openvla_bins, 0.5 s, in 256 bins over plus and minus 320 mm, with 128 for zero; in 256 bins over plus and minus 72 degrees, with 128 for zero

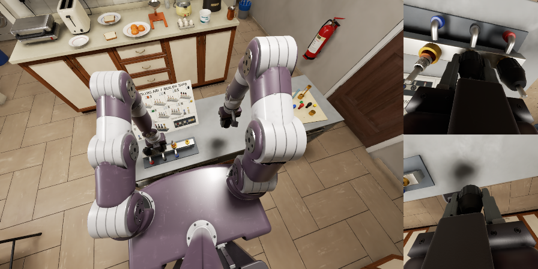R 131 -60 786, 0 46 89, 96 -24 12, 42. L -234 75 852, 0 46 89, -96 26 -14, 41. Base. Camera 1715, 0 -46 -89

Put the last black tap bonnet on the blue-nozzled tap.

128 128 128 128 128 128 103 128 127 128 129 128 128 104 128 128 128
